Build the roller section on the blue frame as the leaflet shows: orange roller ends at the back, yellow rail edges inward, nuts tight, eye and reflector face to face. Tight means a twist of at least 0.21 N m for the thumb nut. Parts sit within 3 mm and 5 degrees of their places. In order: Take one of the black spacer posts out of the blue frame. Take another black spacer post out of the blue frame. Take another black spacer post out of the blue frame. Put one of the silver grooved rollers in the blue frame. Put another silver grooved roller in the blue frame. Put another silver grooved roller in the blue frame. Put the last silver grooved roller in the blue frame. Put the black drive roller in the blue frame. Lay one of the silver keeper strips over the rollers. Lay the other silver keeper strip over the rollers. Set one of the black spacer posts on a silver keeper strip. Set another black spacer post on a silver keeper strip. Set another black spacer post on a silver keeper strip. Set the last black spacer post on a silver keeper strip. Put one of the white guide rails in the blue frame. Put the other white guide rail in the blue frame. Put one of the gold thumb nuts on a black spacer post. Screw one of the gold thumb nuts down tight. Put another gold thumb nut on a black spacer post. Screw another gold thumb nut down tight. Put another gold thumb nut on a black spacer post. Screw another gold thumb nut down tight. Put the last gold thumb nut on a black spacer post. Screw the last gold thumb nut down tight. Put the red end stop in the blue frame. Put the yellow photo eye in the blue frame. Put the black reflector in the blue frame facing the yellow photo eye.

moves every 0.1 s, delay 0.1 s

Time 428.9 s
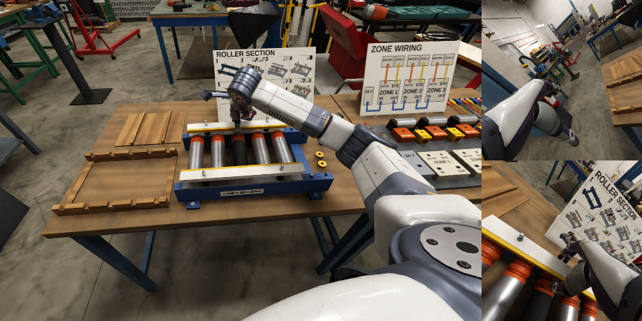C547 R496610399500600499492501600050t514515625i524580626m506580626r490540566l479539559e571582337 L367542273482591538541542419096t515512623i521394624m504394625r487393622l472396602e375552165

R501472500e500474501 L500471499e499475502
R500470500e500474501 L500471500e498475503
R500475500e500476500 L500475500e499477502
R500476500e500477500 L500476501e500476500
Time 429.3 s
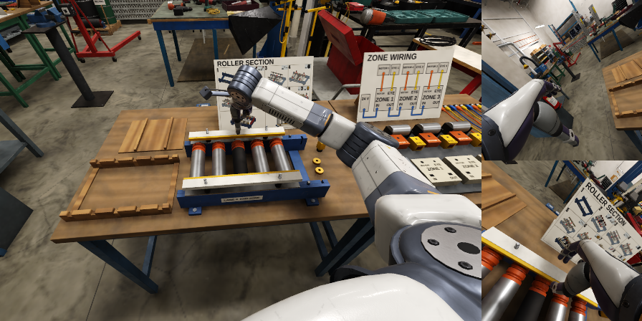C546 R496609399500600499492501600050t514515625i524580626m506580626r490540566l479539559e571580338 L367541273482591538541542419096t515512623i521394624m504394625r487393622l472396602e374551166

R500478500e500478500 L500477500e500477500
R500478500e500478500 L501479500e500478500
R500480500e500479499 L501480500e501479498
R500485500e501480499 L500485500e503478495
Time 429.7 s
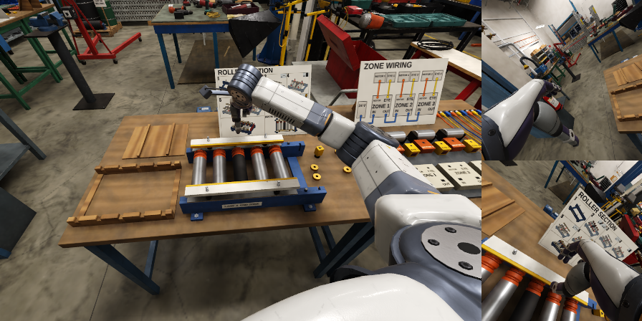C546 R496609399500600499492501600050t514515625i524580626m506580626r490540566l479539559e571581338 L367541273482591538541542419096t515512623i521394624m504394625r487393622l472396602e374552166

R500493500 L500492500
hold
hold
hold
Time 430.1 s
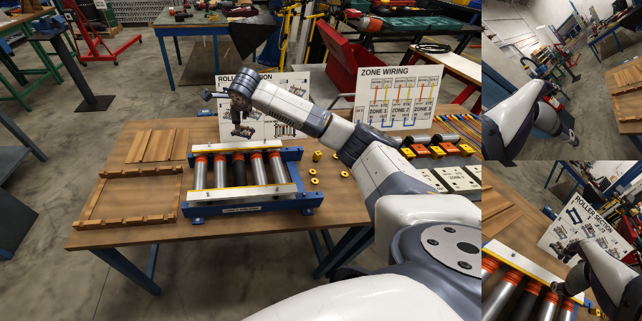C546 R496611399500600499492501600050t514515625i524580626m506580626r490540566l479539559e571581338 L367542273482591538541542419096t515512623i521394624m504394625r487393622l472396602e375552165

hold
R500499500
hold
hold
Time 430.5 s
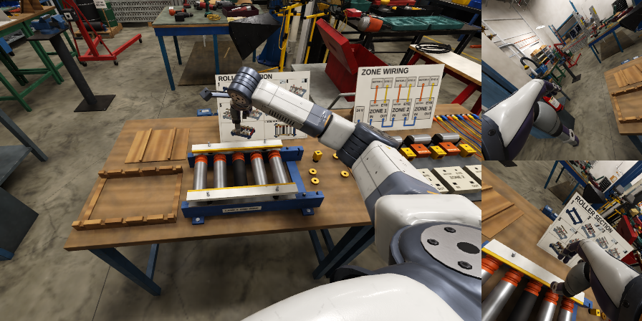C546 R496610399500600499492501600050t514515625i524580626m506580626r490540566l479539559e571581338 L367542273482591538541542419096t515512623i521394624m504394625r487393622l472396602e375552165

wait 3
R506500499500497500500
R514500499500494500500i500499500
R524501498500492500500 L500500500
R530502496500489500500m500499500
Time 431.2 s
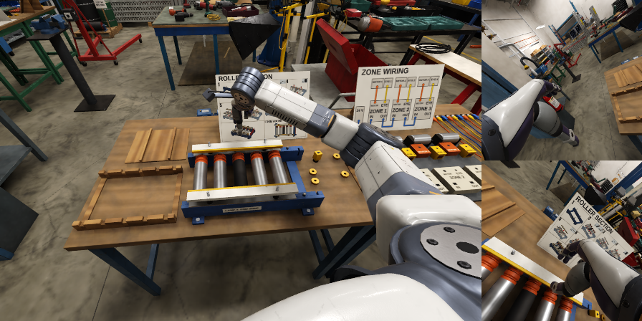C546 R499610399500600499488501599050t514515625i524580626m506580626r490540566l479539559e575581337 L367542273482591538541542419096t515512623i521394624m504394625r487393622l472396602e375552165

R537504495500486500500
R542503495500484501500t501501500i500499500
R546503495500482501500
R547501494500481500500t500502500m500498500
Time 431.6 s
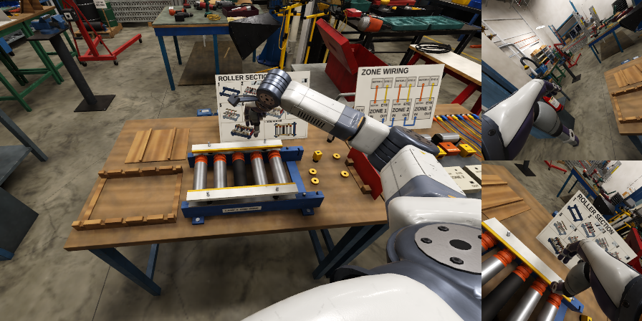C547 R512612397500600499471501596049t515515625i524579626m506579626r490540566l479539559e590579330 L367542273482591538541542419096t515512623i521394624m504394625r487393622l472396602e375552165

R548501494500481500500t500501500i500499500m500499500
R550500495500481500500t500502500
R551501495500481501500t500500499i500499500
R552502495500481501500t500501500i500499500m500499500
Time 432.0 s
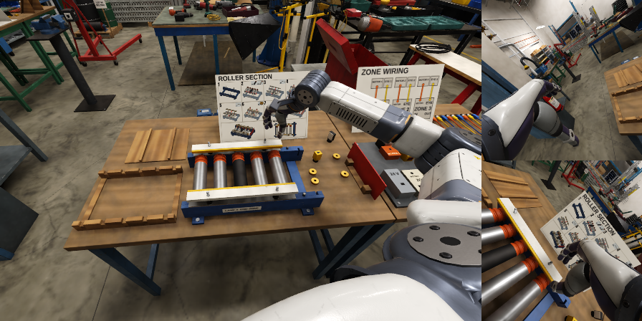C546 R531612395501600500447500585046t515516625i524578626m506578626r490540566l479539559e606571320 L367542273482591538541542419096t515512623i521394624m504394625r487393622l472396602e375552165

R552504494500481500500
R552507493500481500500t500501500i500499500
R548513494500481500500
R544522495500481500500i500499500m500499500
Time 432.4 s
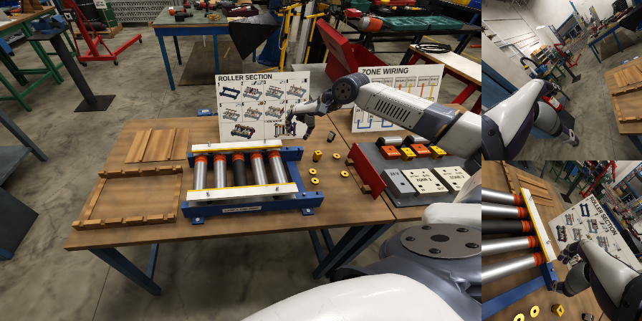C546 R552614392500600500427500568044t515517625i524577626m506577626r490540566l479539559e617561310 L367542273482591538541542419096t515512623i521394624m504394625r487393622l472396602e375552165

R533534497500482500500
R524544497499483500500t500501500i500499500
R517551497499484500500
R514551497500486500500i500499500m500499500e491520508
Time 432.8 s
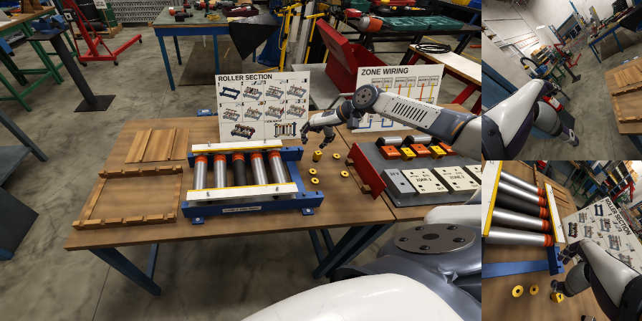C546 R566626391500600500412500548043t515518624i524576626m506576626r490540566l479539559e618561308 L367542273482591538541542419096t515512623i521394624m504394625r487393622l472396602e375552165

R512547496500488500500
R510540496501490499500
R508533496500492499500
R505525497500494500500
